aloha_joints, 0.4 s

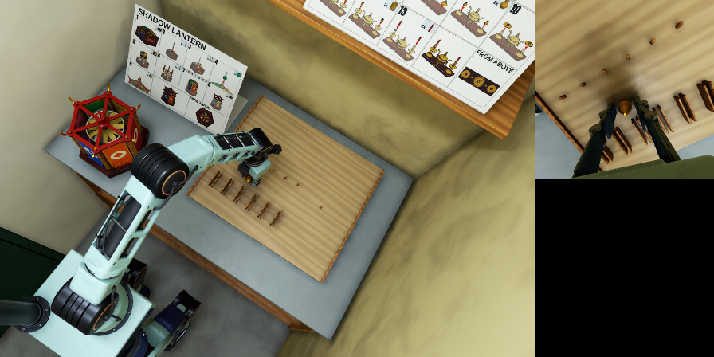R joints -1 53 -17 82 18 48 -7, 598 -104 32, -1 0 -100, -27 -96 0, 40. Torso joints 377. Base. Camera 156 -275 1321, 34 9 -93, 53 -84 12
[-0.010, 0.921, -0.295, 1.435, 0.316, 0.839, -0.116, 0.29, 0.377, 0.000, 0.000, 0.000]

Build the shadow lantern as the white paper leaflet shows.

[-0.010, 0.920, -0.295, 1.435, 0.316, 0.839, -0.116, 0.00, 0.377, 0.000, 0.000, 0.000]
